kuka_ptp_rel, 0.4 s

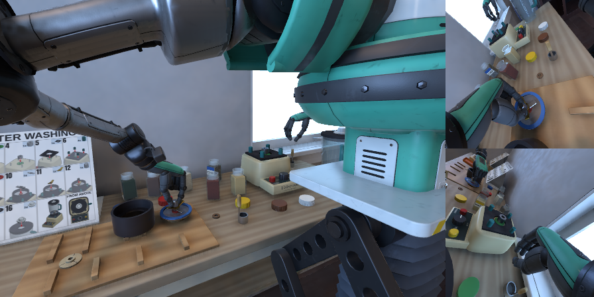R joints -61 139 14 78 -148 -45 -119, 540 -271 150, 12 24 -96, 42 87 26, 10, tips 15 35 124, 21 59 125, 4 60 125, -12 60 122, -27 62 109. L joints 10 78 -35 109 101 -43 -56, 368 289 55, 0 0 -100, -43 90 1, 2, tips 16 -35 124, 17 -59 125, 7 -45 63, -10 -42 56, -22 -41 51. Torso joints 335. Base. Camera -214 372 343, 90 -37 -24, -38 -92 -3

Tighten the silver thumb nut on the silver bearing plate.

R: GRIP(9.8)
L: PTP_REL {A1 7.52, A2 -8.67, A3 -0.63, A4 -8.46, A5 1.66, A6 -19.97, A7 -20.52}
L: GRIP(0.0)
